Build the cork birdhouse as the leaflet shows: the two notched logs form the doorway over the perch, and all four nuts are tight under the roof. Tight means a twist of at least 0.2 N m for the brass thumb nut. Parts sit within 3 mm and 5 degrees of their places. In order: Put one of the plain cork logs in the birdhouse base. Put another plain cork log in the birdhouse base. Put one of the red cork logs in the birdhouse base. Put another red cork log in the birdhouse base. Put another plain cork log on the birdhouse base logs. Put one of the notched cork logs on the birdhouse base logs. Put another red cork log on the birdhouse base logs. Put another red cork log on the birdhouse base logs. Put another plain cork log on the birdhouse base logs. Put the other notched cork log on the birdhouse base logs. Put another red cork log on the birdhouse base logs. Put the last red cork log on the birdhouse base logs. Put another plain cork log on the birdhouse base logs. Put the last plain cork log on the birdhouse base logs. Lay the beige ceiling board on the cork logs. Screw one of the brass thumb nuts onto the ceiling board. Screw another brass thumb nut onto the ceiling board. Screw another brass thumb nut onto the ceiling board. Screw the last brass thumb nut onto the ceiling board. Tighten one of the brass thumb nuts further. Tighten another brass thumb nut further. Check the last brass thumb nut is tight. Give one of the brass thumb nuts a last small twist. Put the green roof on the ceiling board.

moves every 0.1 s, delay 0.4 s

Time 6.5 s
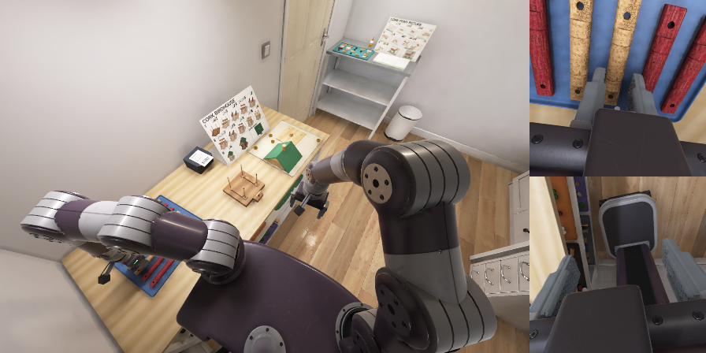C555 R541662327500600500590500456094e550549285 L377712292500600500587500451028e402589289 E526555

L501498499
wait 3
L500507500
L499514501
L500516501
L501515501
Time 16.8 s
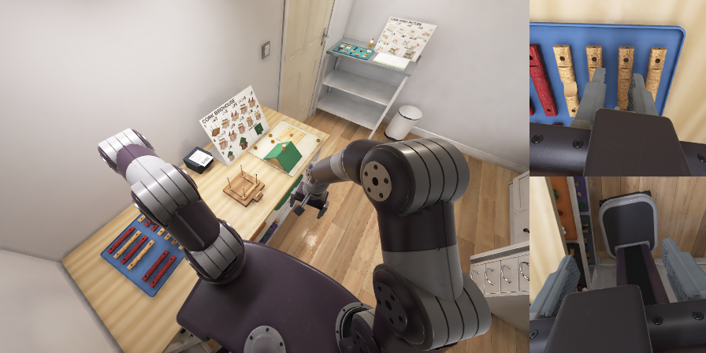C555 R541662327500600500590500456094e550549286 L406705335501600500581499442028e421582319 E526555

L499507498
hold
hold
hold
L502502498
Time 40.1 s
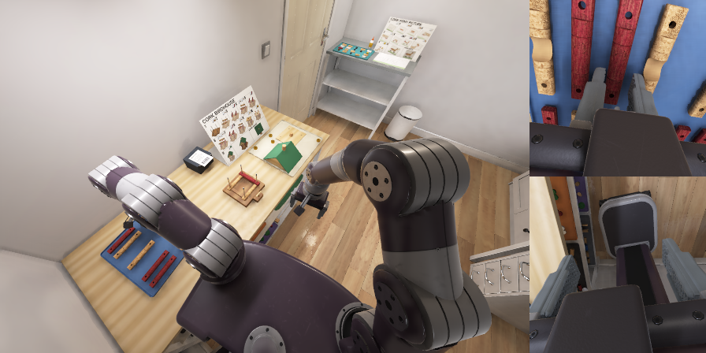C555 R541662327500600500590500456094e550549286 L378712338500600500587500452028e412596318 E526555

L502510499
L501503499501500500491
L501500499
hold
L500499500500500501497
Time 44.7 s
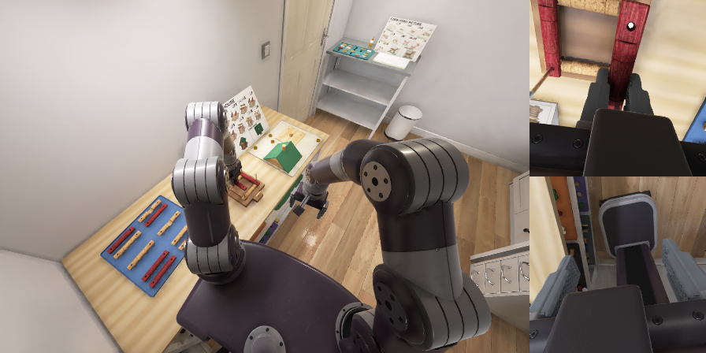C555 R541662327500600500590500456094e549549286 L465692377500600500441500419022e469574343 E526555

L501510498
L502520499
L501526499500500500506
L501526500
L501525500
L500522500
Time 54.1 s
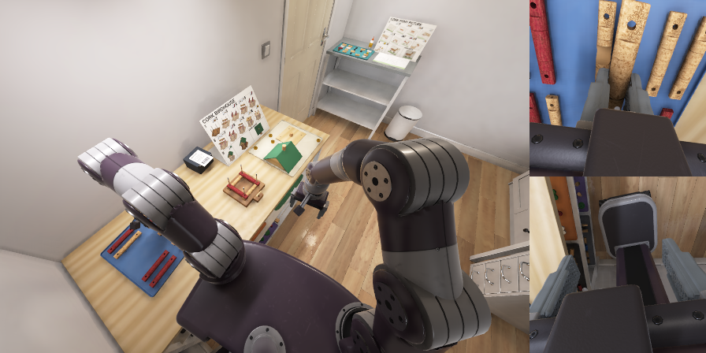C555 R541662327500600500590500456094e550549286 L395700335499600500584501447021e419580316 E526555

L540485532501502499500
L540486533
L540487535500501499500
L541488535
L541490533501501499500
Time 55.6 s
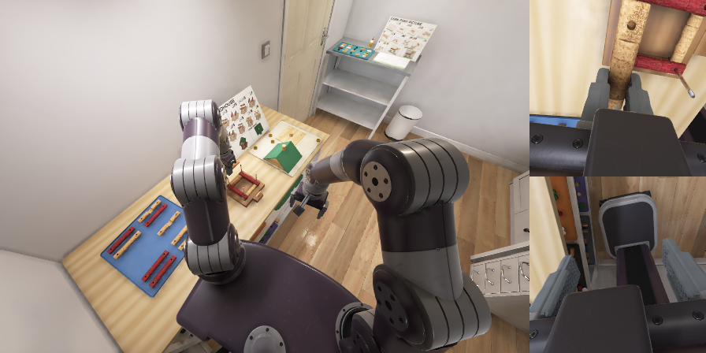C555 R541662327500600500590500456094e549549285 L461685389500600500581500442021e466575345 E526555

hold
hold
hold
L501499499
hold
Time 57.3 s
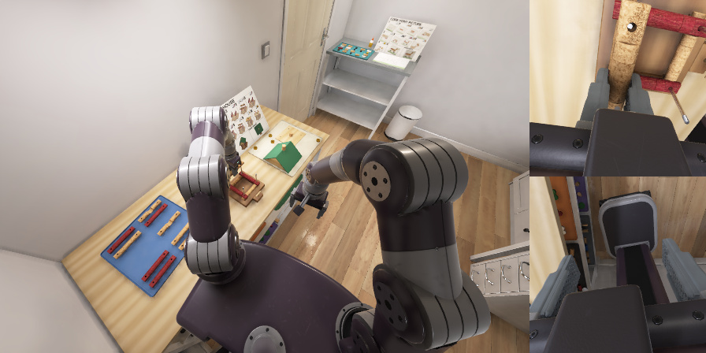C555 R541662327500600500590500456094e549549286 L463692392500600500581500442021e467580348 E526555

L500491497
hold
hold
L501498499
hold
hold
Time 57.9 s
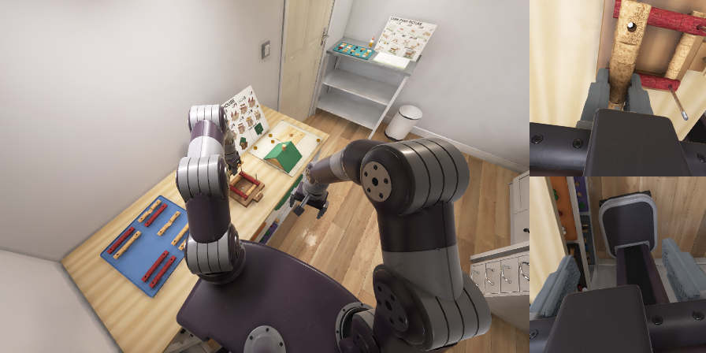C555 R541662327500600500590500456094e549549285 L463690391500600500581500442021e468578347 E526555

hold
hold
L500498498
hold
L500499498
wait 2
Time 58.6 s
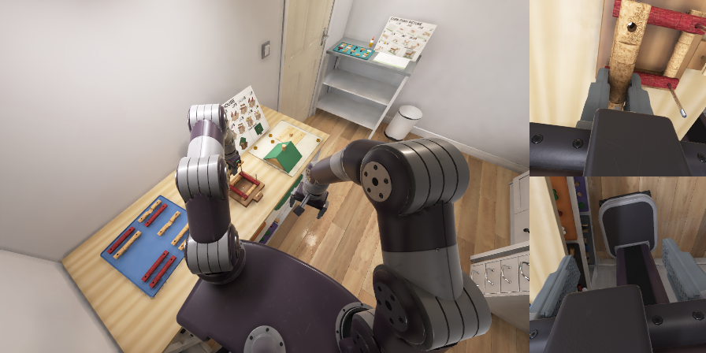C555 R541662327500600500590500456094e549549285 L463689391500600500581500442021e468578347 E526555

L500500498
L500502498
L500505498
L500508498
L501509498
L501507498
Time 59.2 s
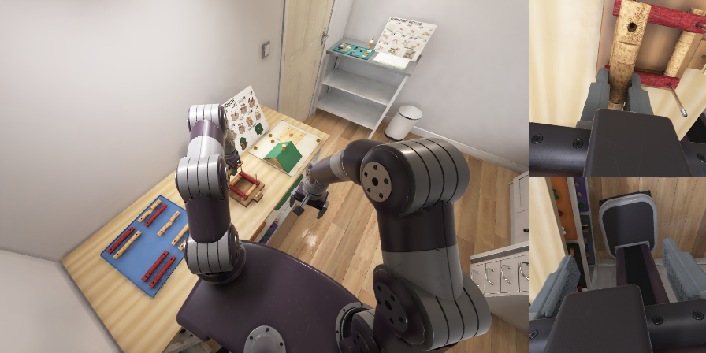C555 R541662327500600500590500456094e549549285 L463690391500600500581500442021e467578347 E526555

L500505497
hold
hold
L499512498
L498525498
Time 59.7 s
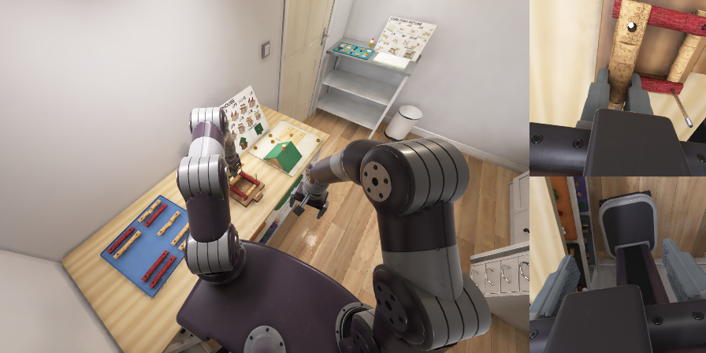C555 R541662327500600500590500456094e549549285 L463694391500600500581500441021e467581348 E526555

L498530499
L499529499
L500522499
L500515499501500500514
L501507499501500500509
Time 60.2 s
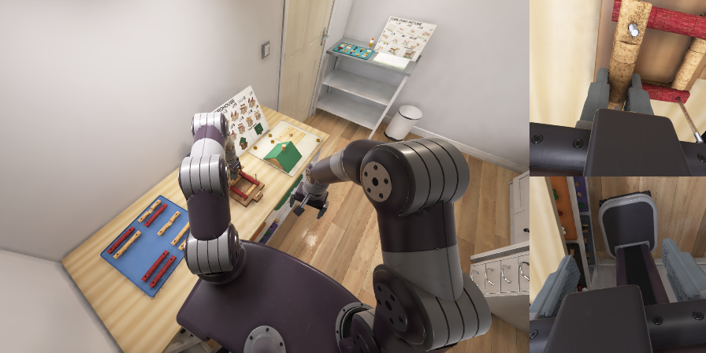C555 R541662327500600500590500456094e549549285 L462703391500600499581500442022e466589351 E526555

hold
hold
L500495498
L501477499
L501458499
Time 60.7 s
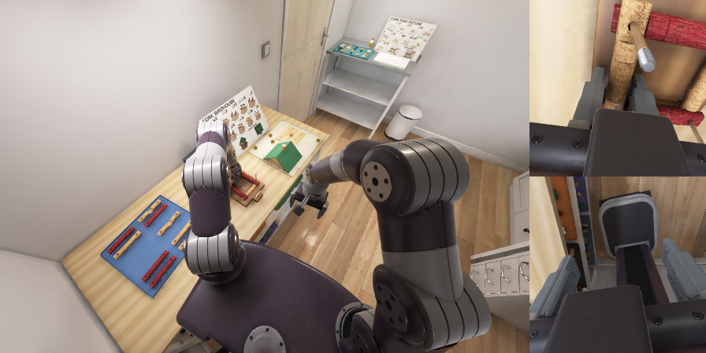C555 R541662327500600500590500456094e549549285 L462711391500600500581500442031e466595352 E526555

L501452498
L498456497
L489465490
L478476482499499500500
L468489474500498500500
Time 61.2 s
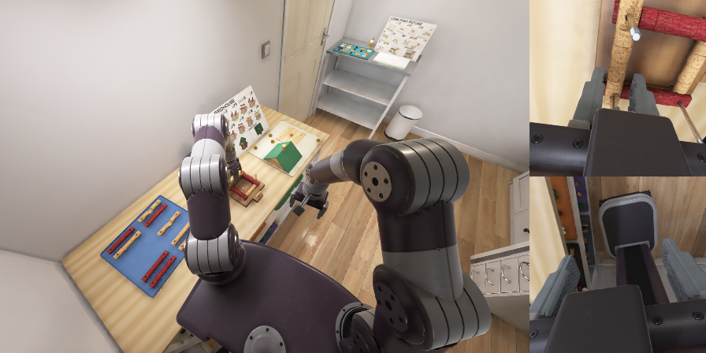C555 R541662327500600500590500456094e549549285 L462696390500600501581500442031e467583348 E526555

L462499468500498500503
L460505466
L461509467499498501495
L461513467
L460515467500498501500
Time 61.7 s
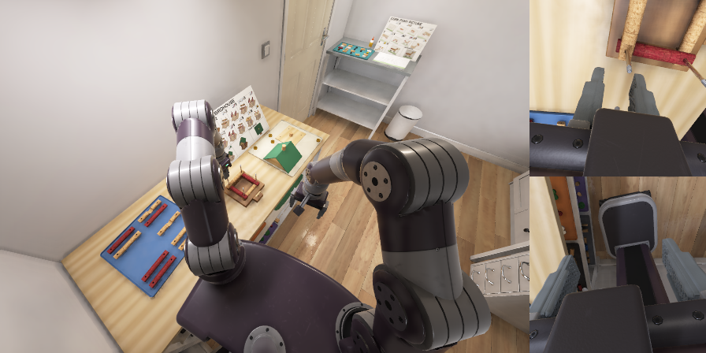C555 R541662327500600500590500456094e549549285 L449686380501600501583500444034e458572341 E526555

L459516466
L459514466500498501500
L459513465
L458512466500499501500
L458513468500498501500
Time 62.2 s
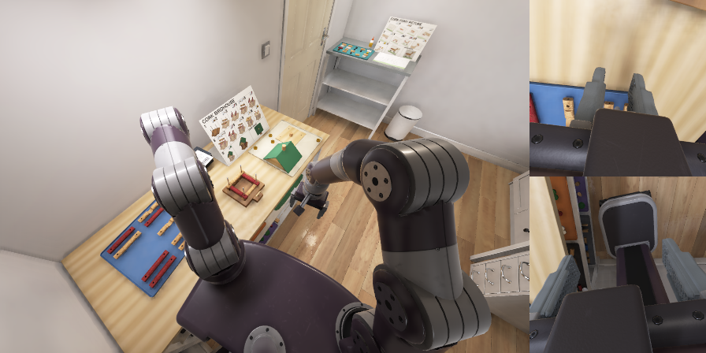C555 R541662327500600500590500456094e549549285 L427694362501600501584500446029e442574334 E526555

L458515468499498501500
L459515468499498501500
L461513469
L468513474500499501500
L476513481
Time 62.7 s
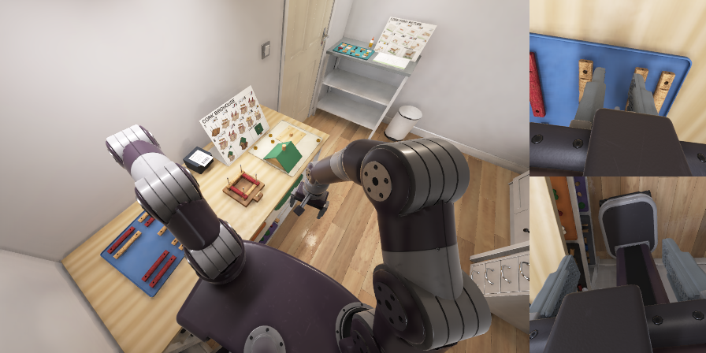C555 R541662327500600500590500456094e550549286 L404702345501600500586499449029e425581325 E526555

L485513490
L493512496
L498507498
L500501499500499501500
hold
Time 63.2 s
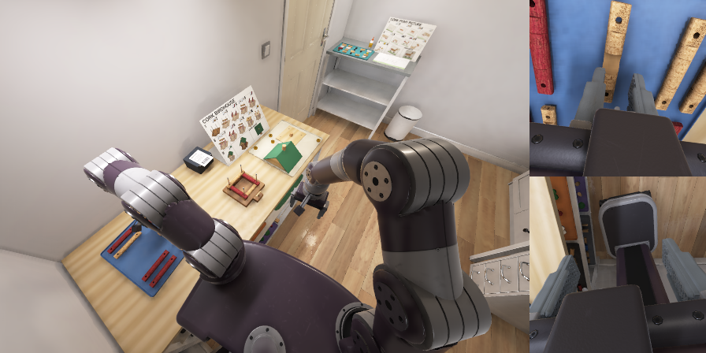C555 R541662327500600500590500456094e550549286 L389710334501600500587499451029e415590317 E526555

hold
hold
hold
L500499500
L500499501
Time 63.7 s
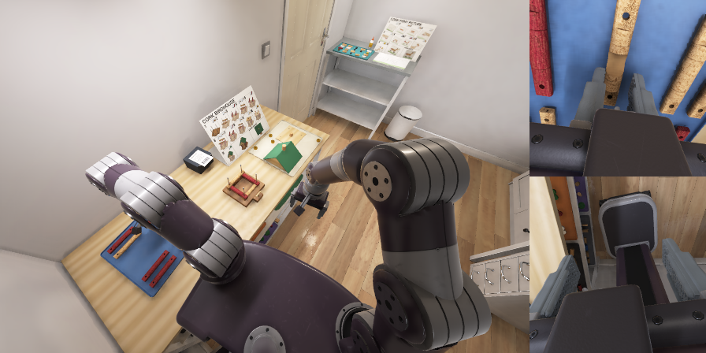C555 R541662327500600500590500456094e550549286 L388712333500600500587500451029e414592317 E526555

hold
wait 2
L500506499500501500500
L499512500
L499514500
L499513499
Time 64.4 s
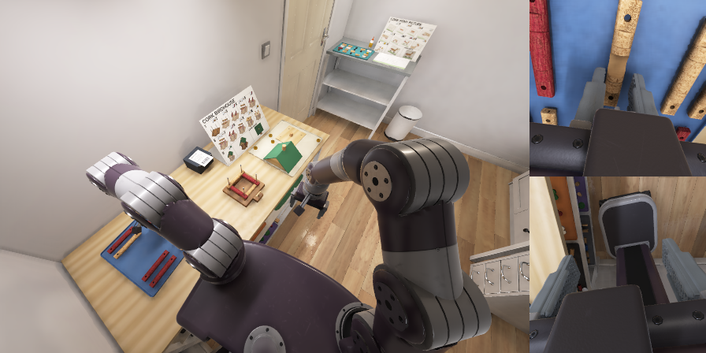C555 R541662327500600500590500456094e550549286 L388712334500600500587500451029e414592317 E526555

L500508499
L501503499
hold
hold
L500499499500500500491
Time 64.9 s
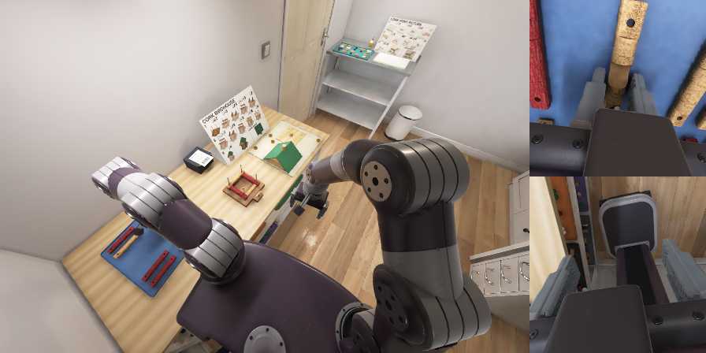C555 R541662327500600500590500456094e550549286 L387719333500600500587500451029e413599318 E526555

hold
hold
L501499499500500500496
hold
hold
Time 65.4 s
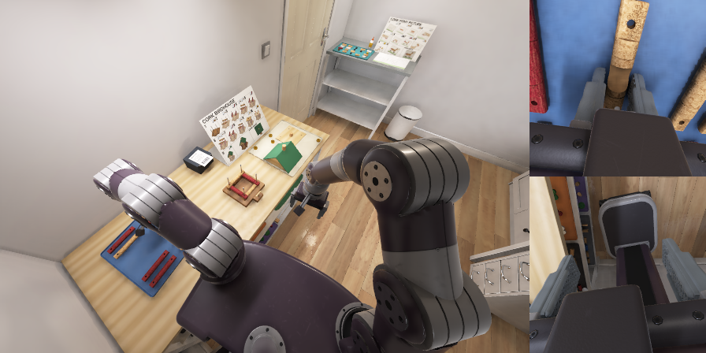C555 R541662327500600500590500456094e550549286 L387720333500600500587500451022e413599318 E526555

L501497500
L503488501
L507478504
L520475509
L533477514500501500500
L541478517500502500500
L545479518
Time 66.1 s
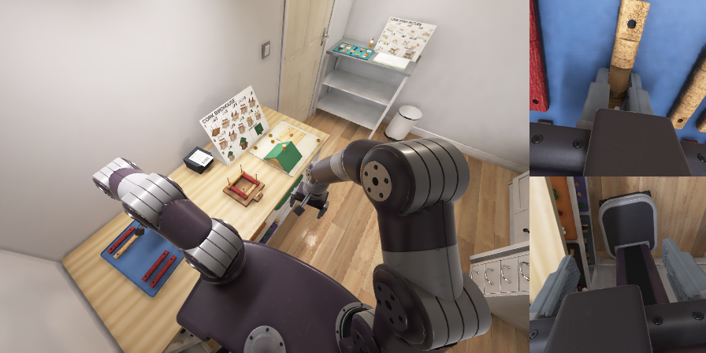C555 R541662327500600500590500456094e550549286 L388716334500600500587500451021e415594318 E526555

L546478519500502499500
L546477519
L546477519500501499500
L546478519500502499500
L545478518
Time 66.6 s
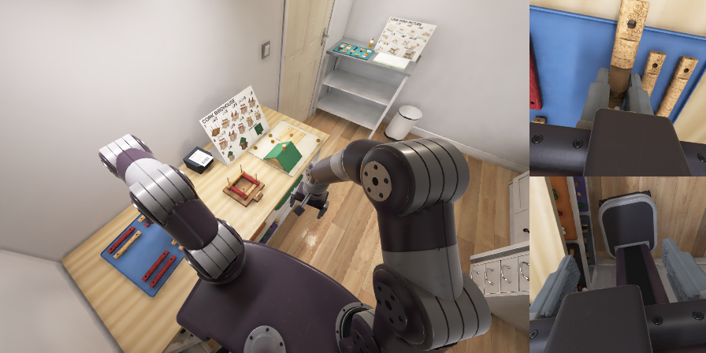C555 R541662327500600500590500456094e550549286 L405705342499600500586501449021e425583324 E526555

L544479518500501498500
L545481520500502498500
L546484522501502499500
L548489521
L549492522500501499500
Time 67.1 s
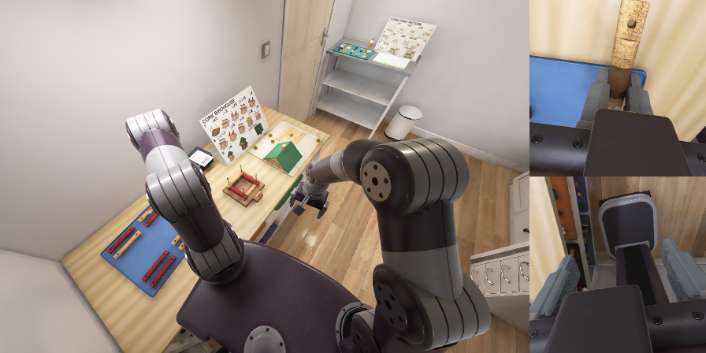C555 R541662327500600500590500456094e549549286 L432692354499600500584501446021e447569331 E526555

L549494521500502499500
L548496519
L547497517501502499500
L545499516
L537502513500501499500
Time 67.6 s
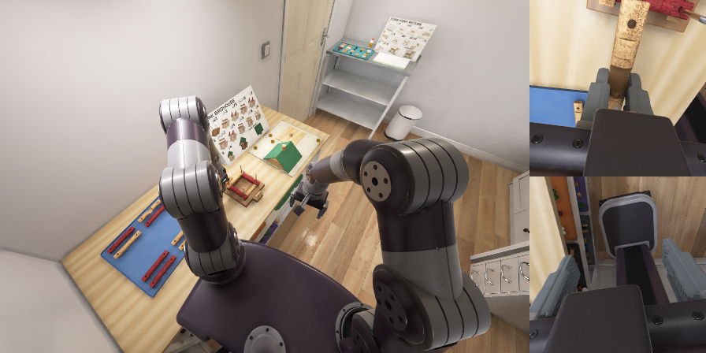C555 R541662327500600500590500456094e549549286 L458685366499600500583501444021e466565336 E526555

L527505511500501499500
L515508506
L506510502
L502506499
hold
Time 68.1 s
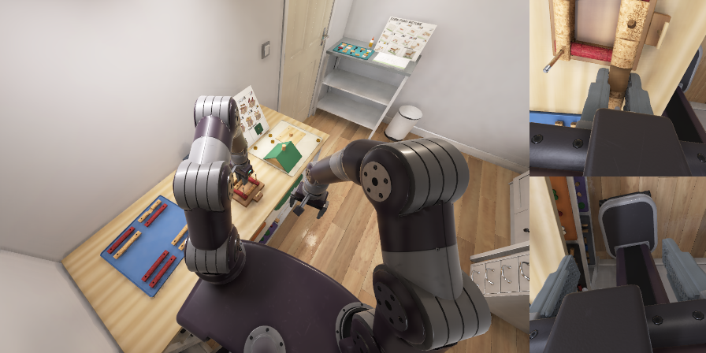C555 R541662327500600500590500456094e549549285 L480685375499600500581501442021e479569340 E526555

hold
L500499499
hold
hold
L501500499
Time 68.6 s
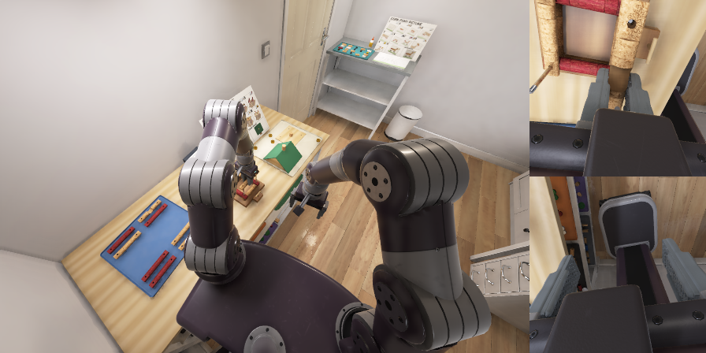C555 R541662327500600500590500456094e549549285 L483689376500600500581500442021e480571341 E526555

L501502498
L501503498
L500504498
L500505498
L500503498
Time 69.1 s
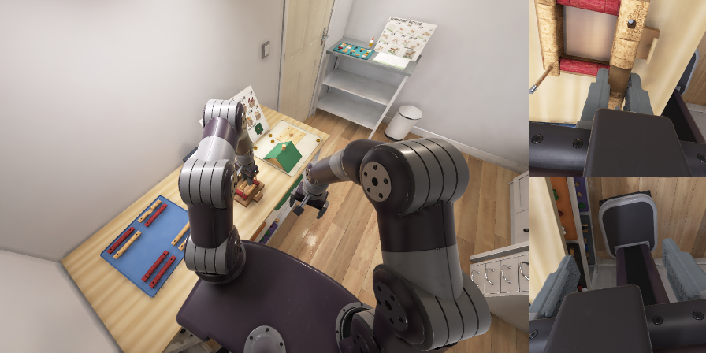C555 R541662327500600500590500456094e549549285 L483689376500600500581500442021e480572341 E526555

hold
hold
hold
hold
hold
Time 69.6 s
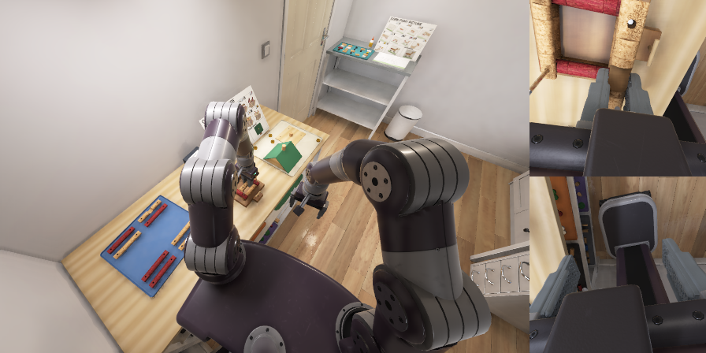C555 R541662327500600500590500456094e549549285 L483692376500600500581500442021e480573342 E526555

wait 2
L500513498
L499527498
L500532498
L501530498
L501523498
L501515499501500500514
L501507499501500500509
hold
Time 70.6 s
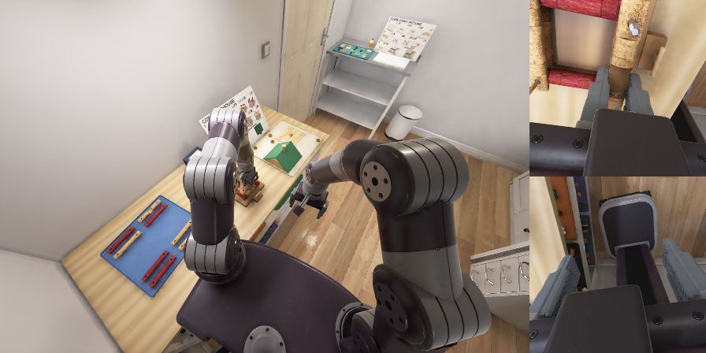C555 R541662327500600500590500456094e549549285 L483703376500600499581500442021e480584347 E526555

hold
L500495499
L501478500
L501459500
L498453498
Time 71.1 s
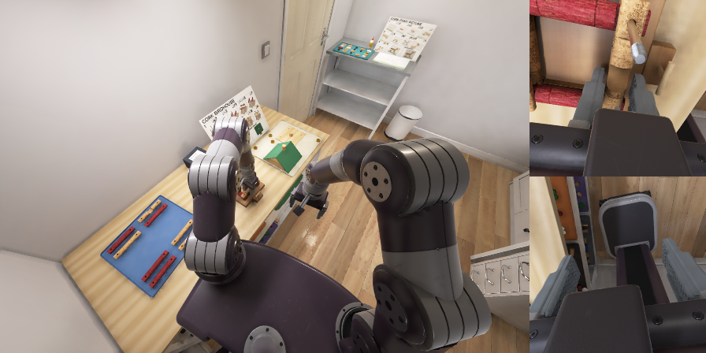C555 R541662327500600500590500456094e549549285 L483709376499600500581501442030e481588348 E526555

L492456496
L481468494
L469481491499499500500
L458493488
L451501485499499500503
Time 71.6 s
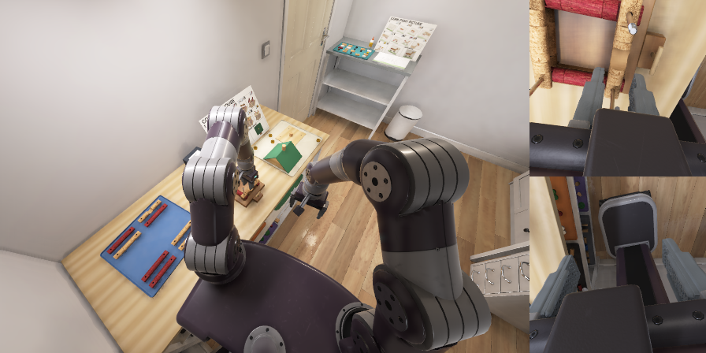C555 R541662327500600500590500456094e549549285 L482693376500600501581501442030e479572341 E526555

L449505484500498500500
L449507485500498501496
L449508485
L449510485500499501500
L449511485500498501500
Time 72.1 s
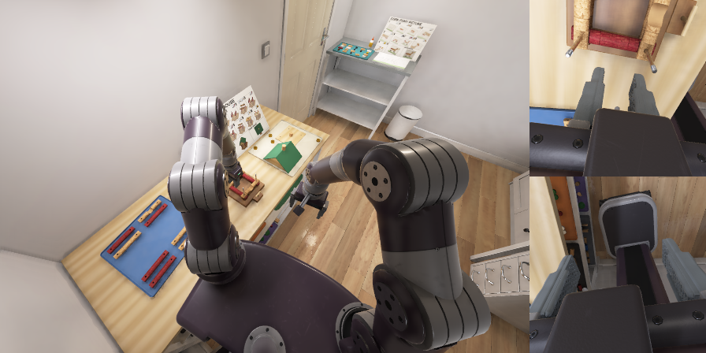C555 R541662327500600500590500456094e549549285 L461687370501600500582499443033e464568337 E526555

L449511484
L451510484500499501500
L452509483500498501500
L451510484
L451511486500498501500
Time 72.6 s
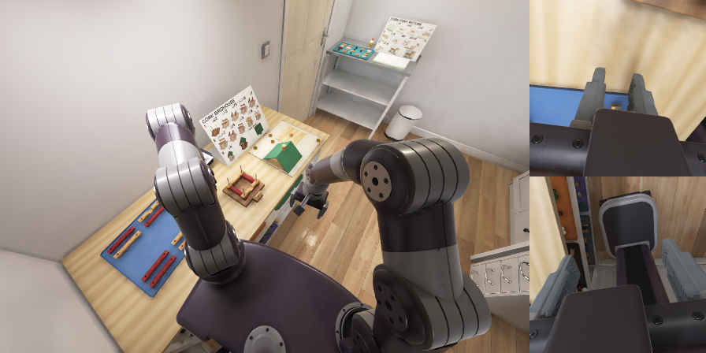C555 R541662327500600500590500456094e549549286 L433692363501600500584499446028e445573334 E526555

L450511485
L450510483500499502500
L451510484500498502500
L453511485
L453510487500499501500
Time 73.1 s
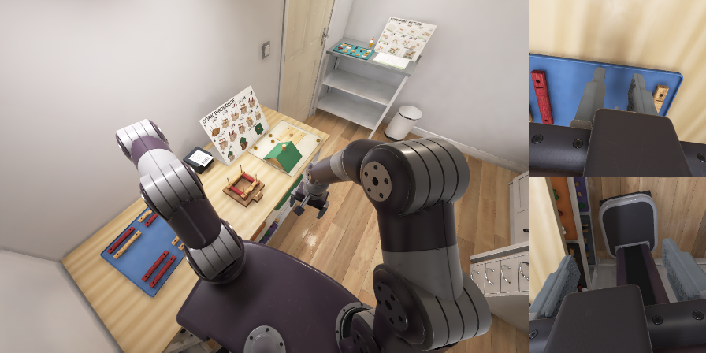C555 R541662327500600500590500456094e550549286 L406699355501600500586499448028e427582329 E526555

L453510488500498501500
L459512490
L469514492
L482513494
L492510496
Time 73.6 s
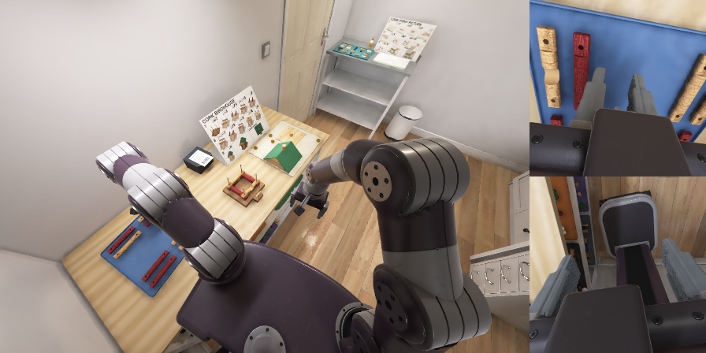C555 R541662327500600500590500456094e550549286 L382704349501600500587499450028e416591323 E526555

L498505498
hold
hold
hold
hold
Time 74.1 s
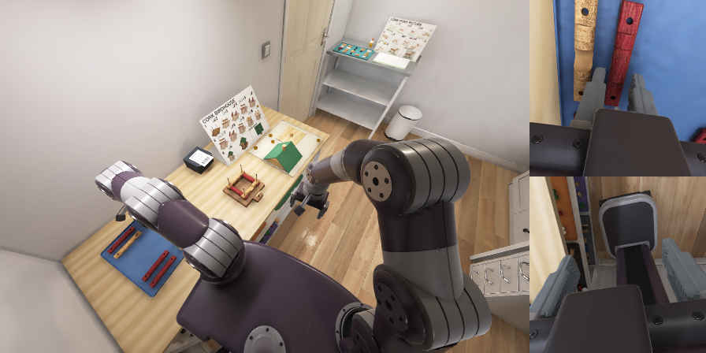C555 R541662327500600500590500456094e550549286 L368712345501600500587499451028e409604320 E526555

hold
L501499500
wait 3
L501501497
L502504495
L502508495
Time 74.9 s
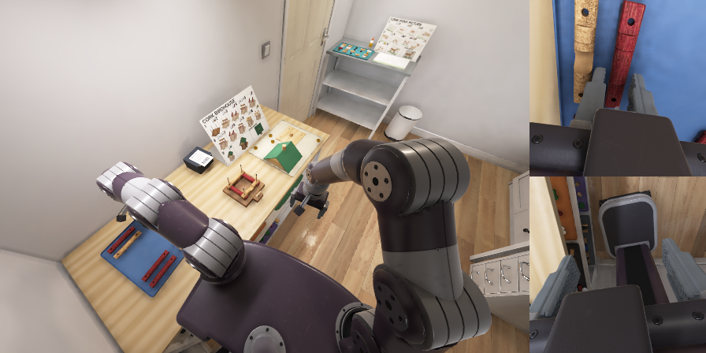C555 R541662327500600500590500456094e550549286 L368712345500600500587500451028e409605320 E526555

L501510497
L500510499
L500510499
L500508498
L500503498
L501500499
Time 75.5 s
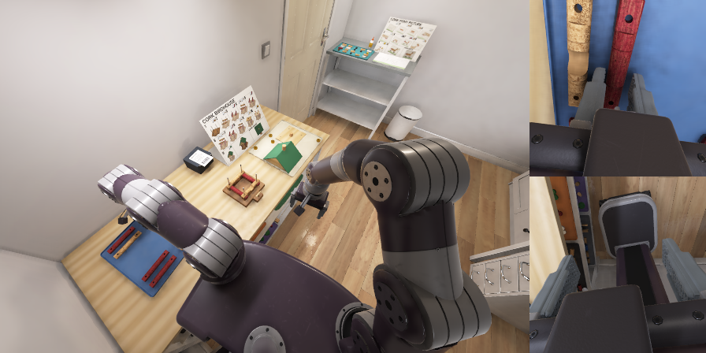C555 R541662327500600500590500456094e550549286 L368716344500600500587500451028e409608319 E526555

hold
L501499499500500500491
hold
L501499499500500500496
hold
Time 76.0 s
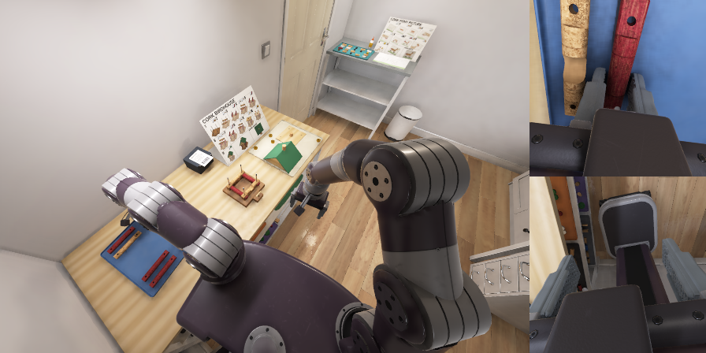C555 R541662327500600500590500456094e550549286 L368720344500600500587500451028e409611319 E526555

L501496500
L502487500
L507477501500498500500
L520474507500493500500
L533476513500489500500
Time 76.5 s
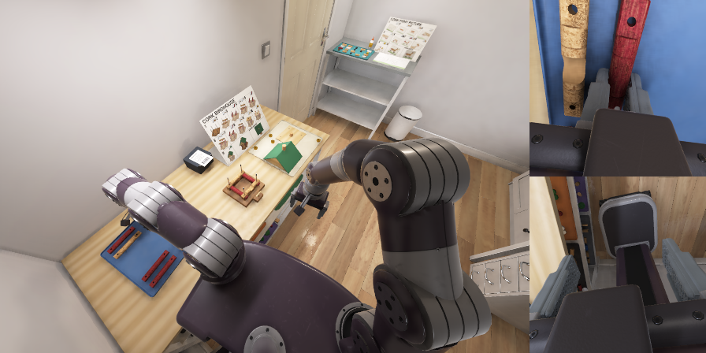C555 R541662327500600500590500456094e550549286 L368719344500600500587500451021e409610319 E526555

L542480517500486499500
L546482519500484499500
L548483520500483499500
L549484520500483499500
L548484519500484499500
